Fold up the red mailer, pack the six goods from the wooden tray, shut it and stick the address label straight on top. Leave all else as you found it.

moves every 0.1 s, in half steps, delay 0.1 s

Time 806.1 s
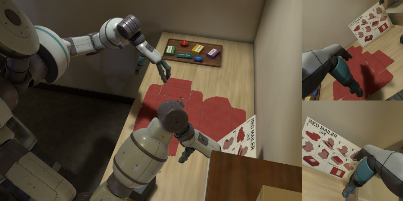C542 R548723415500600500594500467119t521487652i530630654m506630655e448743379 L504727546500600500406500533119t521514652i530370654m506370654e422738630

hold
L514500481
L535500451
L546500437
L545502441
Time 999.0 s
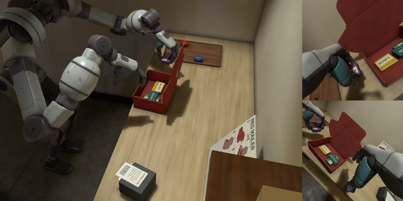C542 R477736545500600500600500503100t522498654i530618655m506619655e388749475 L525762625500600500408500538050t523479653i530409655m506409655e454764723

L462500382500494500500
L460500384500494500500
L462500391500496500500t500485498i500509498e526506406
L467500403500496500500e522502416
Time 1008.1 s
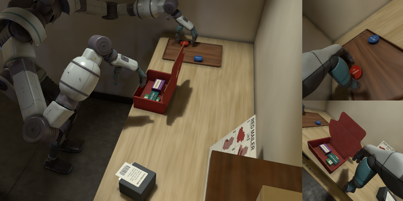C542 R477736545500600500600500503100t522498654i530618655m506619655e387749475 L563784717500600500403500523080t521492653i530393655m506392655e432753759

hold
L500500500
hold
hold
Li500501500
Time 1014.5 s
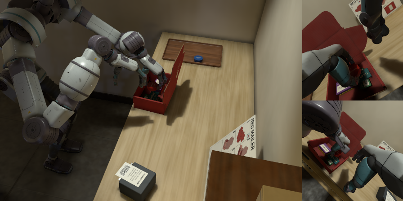C542 R477736544500600500600500503100t522498654i530618655m506619655e388749475 L507762571500600501405500532049t521480653i530409655m505412655e464767676

L500500503
hold
hold
hold
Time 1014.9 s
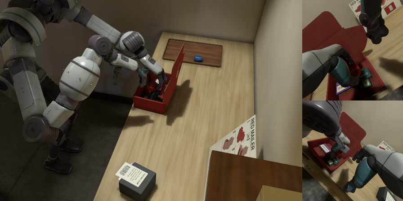C542 R477736544500600500600500503100t522498654i530618655m506619655e388749475 L507762571500600500405500532049t521480653i530409655m505412655e464767676

hold
hold
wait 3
L502528501
L502556501
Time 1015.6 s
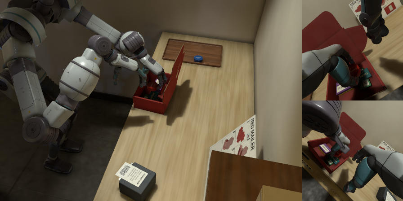C542 R477736544500600500600500503100t522498654i530618655m506619655e388749475 L507762571500600500405500532049t521480653i530409655m505412655e463768677

L502568501
L500558500
L500548500
L500534500
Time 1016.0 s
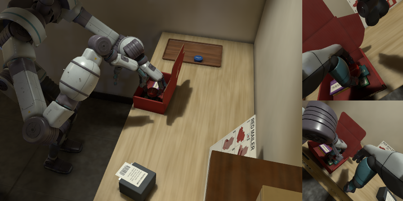C542 R477736545500600500600500503100t522498654i530618655m506619655e388749475 L507774571500600500405500532049t521480653i530409655m505412655e459772680

L499518502
L500506500
hold
L500500500
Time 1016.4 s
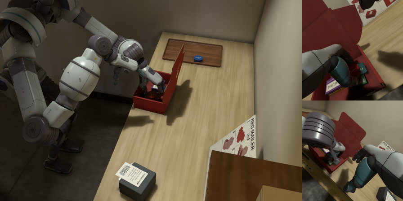C542 R477736545500600500600500503100t522498654i530618655m506619655e388749475 L507779571500600500405500532049t521480653i530409655m505412655e458775681

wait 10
Lt501492499i500506499m501502499
Lt500499500i500501500m500501500
Lt500501500i500499500m500499500
hold
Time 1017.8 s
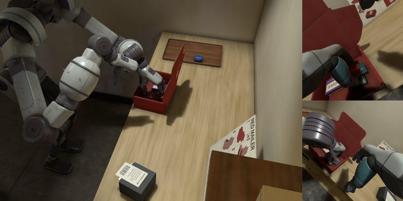C542 R477736544500600500600500503100t522498654i530618655m506619655e388749475 L507779571500600500405500532052t521482653i530409655m506411655e458775681

Lt500501500i500499500m500499500
Li500499500m500499500
Lt500504500i500495500m500495500
Lt500507500i500491500m500489500
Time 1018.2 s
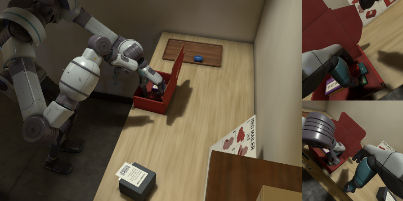C542 R477736544500600500600500503100t522498654i530618655m506619655e388749475 L507779571500600500405500532055t521483653i530407655m505409655e458775681

Lt501509500i500489500m500486500
Lt501509500i500489500m500486500
Lt501505500
Lt500502500
